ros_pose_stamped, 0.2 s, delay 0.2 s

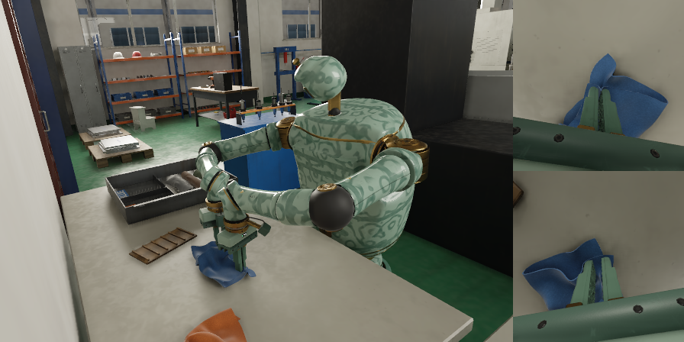R 480 -129 15, 1 0 -100, -99 16 -1, 11. L 492 18 15, 0 -1 -100, 95 32 -1, 4. Base. Camera 849 753 570, -48 -82 -32, -85 52 -7
right_pose: {position: {x: 0.4801, y: -0.1295, z: 0.0147}, orientation: {x: -0.647, y: 0.763, z: -0.003, w: 0.001}}
right_gripper: {position: 0.0107}
left_pose: {position: {x: 0.4924, y: 0.0182, z: 0.0147}, orientation: {x: 0.581, y: 0.814, z: -0.005, w: 0.003}}
left_gripper: {position: 0.0037}
base: {forward: 0.0000, left: 0.0000, turn_left: 0.000}

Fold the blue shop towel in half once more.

right_pose: {position: {x: 0.4808, y: -0.1299, z: 0.0184}, orientation: {x: -0.646, y: 0.763, z: -0.002, w: 0.001}}
right_gripper: {position: 0.0096}
left_pose: {position: {x: 0.4929, y: 0.0184, z: 0.0111}, orientation: {x: 0.581, y: 0.814, z: -0.005, w: 0.002}}
left_gripper: {position: 0.0030}
base: {forward: 0.0000, left: -0.0001, turn_left: 0.000}
